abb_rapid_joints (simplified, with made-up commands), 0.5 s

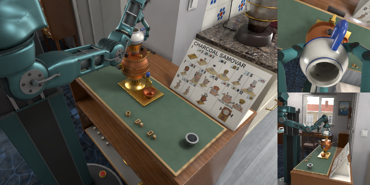R joints -107 67 68 37 -107 137, -154 537 320, -3 5 -100, 98 -18 -3, 86, tips 0 -51 152, 45 26 152, -44 25 152. Torso joints 633. Base. Camera 563 -23 778, -57 47 -67, 63 77 0
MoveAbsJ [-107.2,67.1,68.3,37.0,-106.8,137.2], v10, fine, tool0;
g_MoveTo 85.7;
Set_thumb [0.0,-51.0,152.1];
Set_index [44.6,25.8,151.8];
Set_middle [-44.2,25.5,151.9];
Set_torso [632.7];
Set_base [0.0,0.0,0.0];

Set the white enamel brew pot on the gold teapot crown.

MoveAbsJ [-107.1,66.6,68.6,37.0,-106.7,137.0], v10, fine, tool0;
g_MoveTo 87.7;
Set_thumb [0.0,-52.5,152.1];
Set_index [45.9,26.4,151.9];
Set_middle [-45.5,26.2,152.0];
Set_base [-0.1,0.0,0.0];
